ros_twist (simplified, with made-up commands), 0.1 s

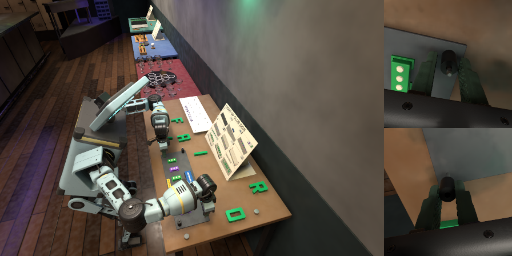R 525 -502 66, 1 0 -100, -1 100 0, 19. L 396 -23 33, -1 0 -100, 0 100 0, 29. Base. Camera 336 -1016 1018, 19 76 -62, 96 -26 -2

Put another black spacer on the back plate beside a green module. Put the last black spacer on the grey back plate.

right_twist: {linear: {x: 0.000, y: 0.000, z: -0.041}, angular: {x: 0.00, y: 0.00, z: 0.00}}
right_gripper: {position: 0.000}
left_twist: {linear: {x: 0.000, y: 0.000, z: 0.000}, angular: {x: 0.00, y: 0.00, z: 0.00}}
left_gripper: {position: 0.029}
cmd_vel: {linear: {x: 0.000, y: 0.000}, angular: {z: 0.00}}
